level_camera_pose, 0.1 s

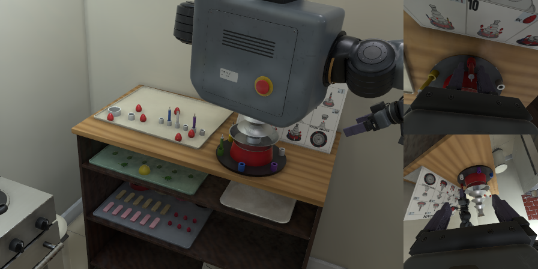R 542 591 1178, -58 64 50, -65 0 -76, 94. L 306 785 1500, -1 100 -1, 91 0 -41, 32. Base. Camera 861, 4 49 87, 100 -7 0
R635648544442564550435500424094 L577696625499600499591500459032 B500500500

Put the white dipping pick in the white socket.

hold
